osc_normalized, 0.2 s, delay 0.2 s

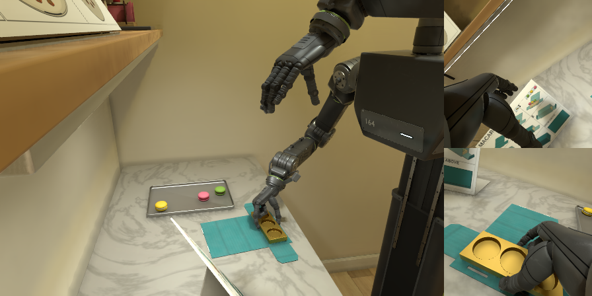R 386 -141 837, 3 47 -88, 100 -7 0, 38, tips 12 3 104, 13 70 105, 5 38 52, -9 35 47, -18 35 43. L 485 107 1282, 0 0 -100, -100 0 0, 81, tips 13 10 103, 18 -89 104, 3 -90 105, -11 -90 102, -24 -88 86. Base. Camera 768 563 1408, -30 -88 -37, -94 33 -2

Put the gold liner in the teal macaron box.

[0.000, 0.000, 0.000, 0.000, 0.000, 0.000, -0.22, -0.001, -0.041, 0.000, 0.000, 0.060, 0.000, 0.000, -0.003, 0.029, 0.001, 0.002, 0.020, 0.004, -0.012, 0.013, 0.000, 0.000, 0.000, 0.000, 0.000, 0.000, -1.00, 0.000, 0.000, 0.000, 0.000, 0.000, 0.000, 0.000, 0.000, 0.000, 0.000, 0.000, 0.000, 0.000, 0.000, 0.000, 0.000, 0.000, 0.000]
